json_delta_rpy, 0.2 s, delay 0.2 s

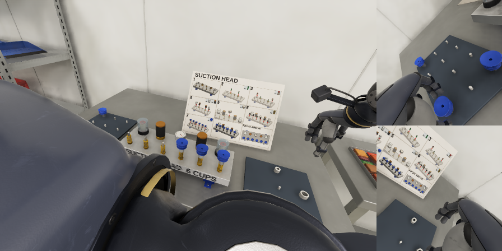R 490 -443 207, 0 0 -100, 100 -2 0, 52, tips 15 13 124, 24 80 126, 6 80 126, -10 40 66, -21 39 60. L 416 431 43, 0 0 -100, -98 20 0, 49, tips 15 -15 124, 23 -79 126, 6 -79 125, -10 -40 66, -21 -39 60. Base. Camera 20 -189 489, 81 21 -55, 30 -95 8

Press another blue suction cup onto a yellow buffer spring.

{"left": {"grip": 0.46, "thumb": {"thumb_x": 0.0, "thumb_y": -3.9, "thumb_z": 0.0}, "index": {"index_x": 0.0, "index_y": 4.1, "index_z": 0.0}, "middle": {"middle_x": 0.0, "middle_y": 4.1, "middle_z": 0.0}}}
